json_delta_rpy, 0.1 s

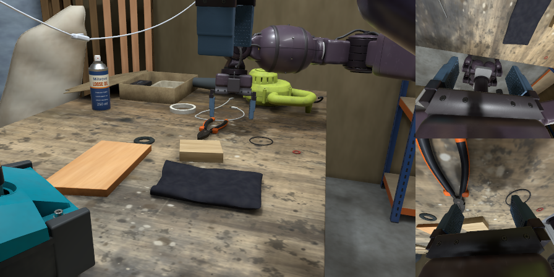R 734 -420 62, -2 19 -98, -97 -24 -2, 94. L 632 71 300, 0 0 -100, 0 -100 0, 94. Camera 521 518 344, 27 -90 -35, -96 -29 2

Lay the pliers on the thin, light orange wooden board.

{"right": {"position": {"x": 6.1, "y": 1.2, "z": -1.0}, "rotation": {"roll": -0.8, "pitch": 0.2, "yaw": -1.4}}}
